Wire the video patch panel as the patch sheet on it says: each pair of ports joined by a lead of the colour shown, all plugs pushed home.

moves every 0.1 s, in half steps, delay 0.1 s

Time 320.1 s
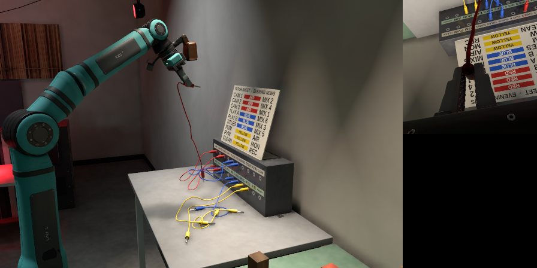C512 R488520567553582520465500594013

R512474519502500494500
R523454541504500491500
R535436560504500489500
R545414579506500483500
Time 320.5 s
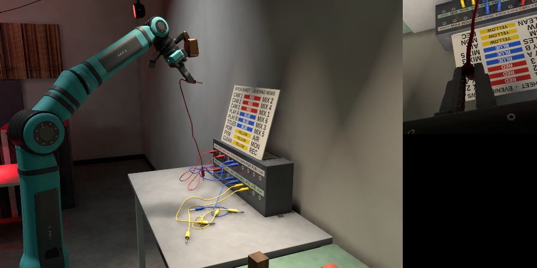C512 R491516572556580521465500594013

R548404593507500481500
R540408603507500481500
R523424609506500483500
R494450613506500485500
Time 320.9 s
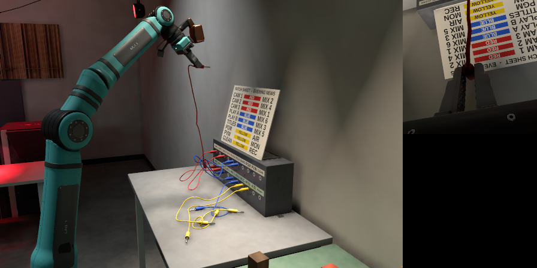C512 R499501588563574524465500594013

R466478613
R439506616
R421524620501500496500
R416536622501500496500
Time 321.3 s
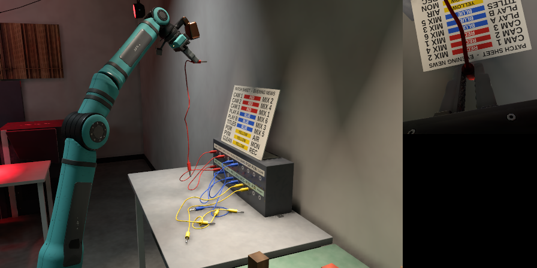C512 R494498608567570525465500594013

R413540623504500495500
R421542626505500493500
R427544629506500489500
R436544634506500483500
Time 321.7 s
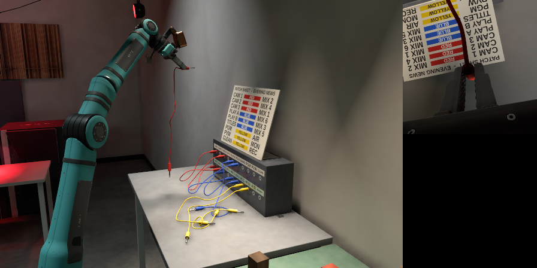C512 R480505629570567526465500594013

R440546634508498479500
R444544635508498477500
R444546629510498478500
R446554612509500482500
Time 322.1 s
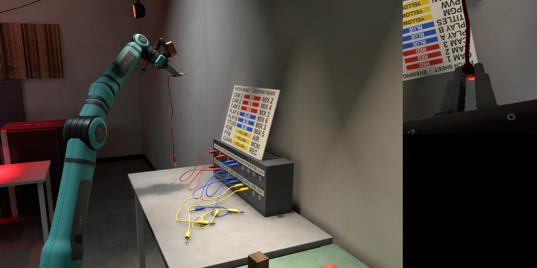C512 R470513653577557528465500594013

R448564583505500487500
R453578536502500494500
R456592492499498504500
R459606449497498514500
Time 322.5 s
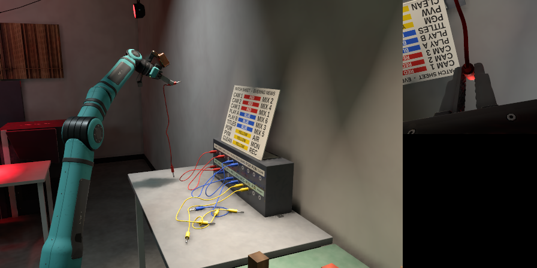C512 R462525667581551529465501594013

R461616420495498519500
R464624408492500522500
R466626404492500522500
R477626410491502522500
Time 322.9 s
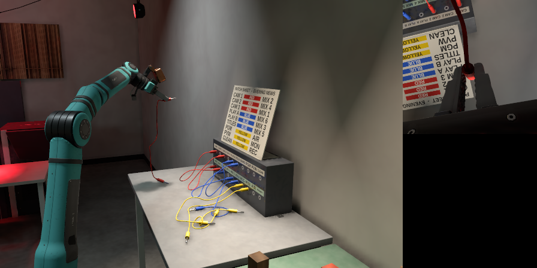C512 R455545654575559529465500593013

R493624418493500519500
R521622433494500515500
R546618447496500511500
R572616463
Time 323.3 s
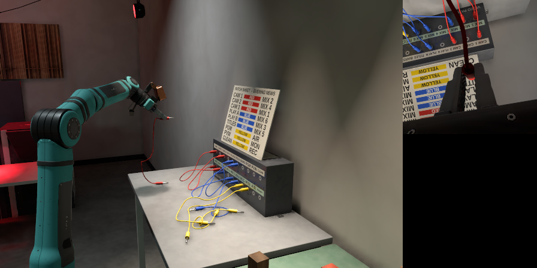C512 R456567641569568526465500593013

R590614472
R600614478
R602614478
R602614478501500498500
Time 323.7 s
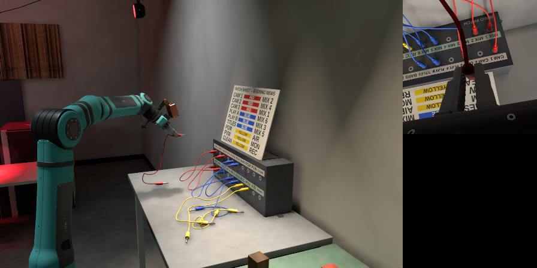C512 R471587637567570525465500594013

R602614478
R602612478
R604612479
R604610479
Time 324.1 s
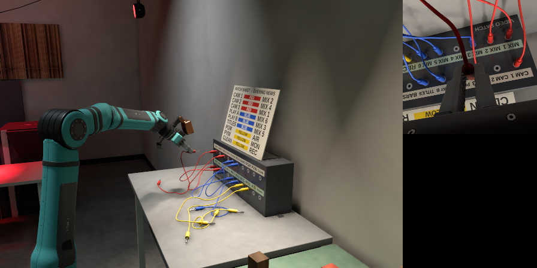C512 R489607634568569526465500594013

R603610481501500498500
R597602485
R591592491
R577572499
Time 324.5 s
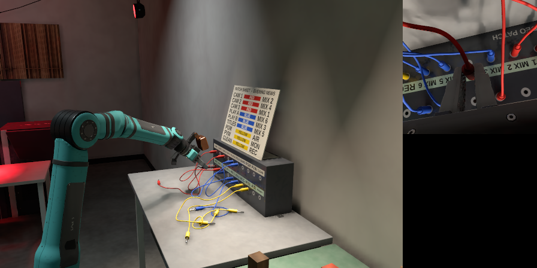C512 R507626631568569526465500594013

R562554504
R543532505
R528518504
R514506503
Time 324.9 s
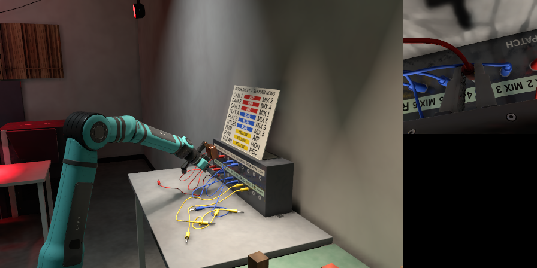C512 R517636632568569526465500594013

hold
hold
hold
hold
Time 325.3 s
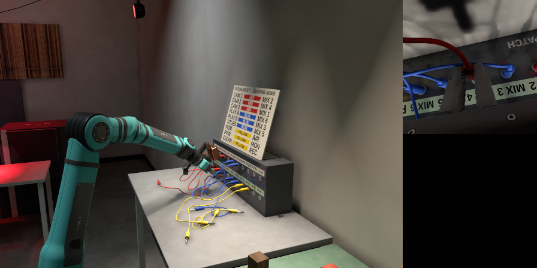C512 R518637632568569526465500594013

hold
R507496503
R514498507
R522498510499500502500
